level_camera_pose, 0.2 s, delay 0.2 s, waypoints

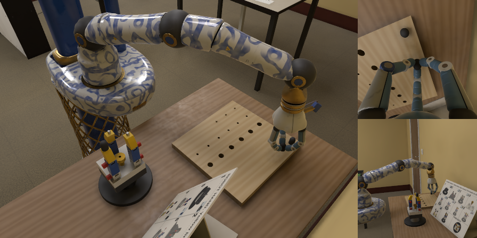R 303 638 516, 8 99 -7, -13 -6 -99, 12, tips 0 -14 145, 12 6 144, -12 7 145. Base. Camera 704, -1 71 71, 100 2 0
R576659379508599493487494401012t500500500i500500500m500500500 B500500500

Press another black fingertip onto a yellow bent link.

R575651379508599493487494401000t500516491i479489485m521488485
